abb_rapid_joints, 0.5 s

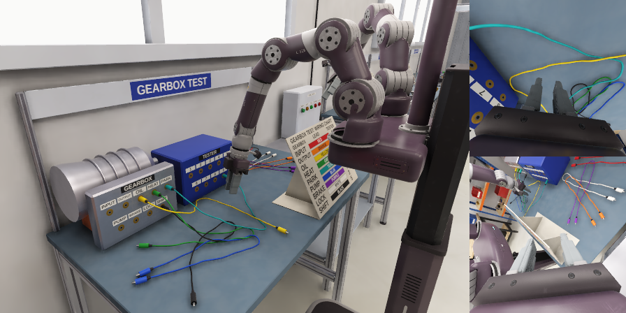R joints 51 15 37 80 -147 -85 -102, 346 -347 1213, 11 72 -68, 64 -58 -51, 50. L joints 0 27 64 68 -42 18 103, 441 239 941, 10 21 -97, -90 44 0, 25. Torso joints 875. Base. Camera -156 966 1431, 58 -73 -36, -78 -62 0
T_ROB_R: MoveAbsJ [50.8,14.6,37.3,80.1,-146.9,-84.6,-102.3], vmax, fine, tool0;
T_ROB_R: g_MoveTo 49.7;
T_ROB_L: MoveAbsJ [0.5,27.1,64.4,68.3,-42.2,18.5,103.4], vmax, fine, tool0;
T_ROB_L: g_MoveTo 24.8;
Set_torso [874.6];
Set_base [0.0,0.0,0.0];

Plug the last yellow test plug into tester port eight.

T_ROB_L: MoveAbsJ [-2.1,23.3,71.7,63.5,-41.3,26.8,125.5], vmax, fine, tool0;
Set_base [0.0,0.1,0.0];
